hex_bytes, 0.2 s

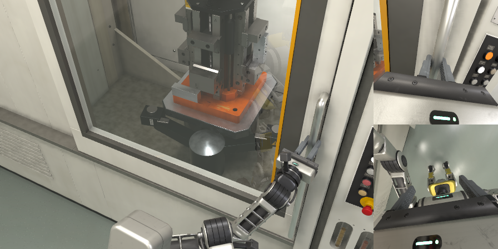R 23 1059 502, 0 100 0, 28 0 -96, 110. L 326 962 861, 61 -16 78, 79 0 -62, 23. Camera 2421, -4 71 70, 100 5 0

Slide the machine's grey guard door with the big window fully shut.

80080180080080080000080E7E97FB80D801803FF8
